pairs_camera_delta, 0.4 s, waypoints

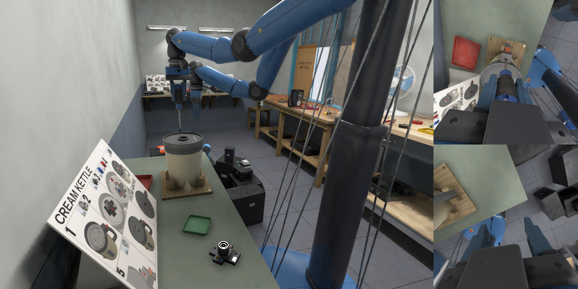R -101 -154 1173, 0 94 34, 3 -34 94, 65. L -158 -194 950, -1 94 35, 96 -9 26, 33. Base. Camera 507, 1 -94 -35

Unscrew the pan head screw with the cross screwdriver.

R: position x=-1 y=+1 z=+1 rotation rx=+0.0 ry=+0.0 rz=-0.1 | L: position x=+0 y=+5 z=+1 rotation rx=+0.3 ry=-23.2 rz=-8.6 grip=-33 | base forward=+0 left=+0 turn_left=+0.0
